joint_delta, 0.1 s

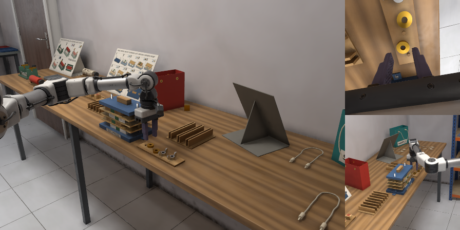R joints -31 87 83 95 -89 -97 -146, 753 -154 57, -1 -2 -100, -99 14 1, 36. Torso joints 552. Base. Camera -11 -850 550, 74 56 -37, 60 -80 -1

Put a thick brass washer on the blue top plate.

R498483513500518512503500
